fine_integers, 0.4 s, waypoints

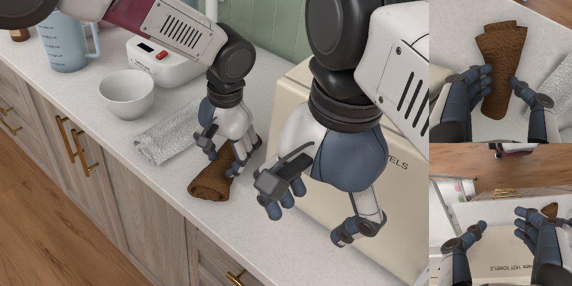R 510 -165 1096, 0 0 -100, 0 100 0, 50, tips 0 -35 144, 23 33 146, 0 33 146, -23 33 146. L 647 91 892, 1 -1 -100, -27 96 -1, 31, tips 0 25 145, 23 -24 146, 0 -24 146, -23 -24 146. Camera 247 -270 1460, 51 50 -70, 70 -72 0
51013,-16475,109593,6,31414,7,4990,0,-3455,14442,2303,3305,14616,0,3305,14616,-2303,3305,14616,64685,9148,89243,-4326,31059,-146,3094,0,2493,14492,2303,-2355,14644,0,-2371,14642,-2303,-2385,14646

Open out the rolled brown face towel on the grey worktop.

51041,-16474,109604,6,31415,4,5043,0,-3502,14449,2303,3343,14622,0,3343,14622,-2303,3343,14622,64677,9188,89110,-4327,31077,-101,1328,0,1287,14352,2303,-1373,14653,0,-1399,14665,-2303,-1419,14655
